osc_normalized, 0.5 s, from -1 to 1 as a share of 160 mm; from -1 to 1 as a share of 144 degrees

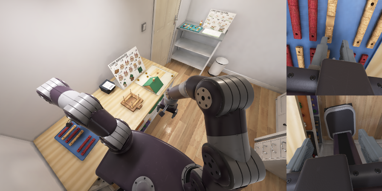R 348 34 251, 0 0 -100, 0 -100 0, 94. L 84 584 96, 1 -1 -100, -9 -100 0, 28. Base. Head 26 55. Camera 6 35 889, 52 25 -82, 44 -90 0

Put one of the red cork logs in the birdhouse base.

[-0.002, 0.000, 0.001, 0.000, 0.000, 0.000, -1.00, -0.645, 0.282, -0.132, -0.001, 0.000, 0.009, 0.40, 0.000, 0.000, 0.000, 0.000, 0.000]
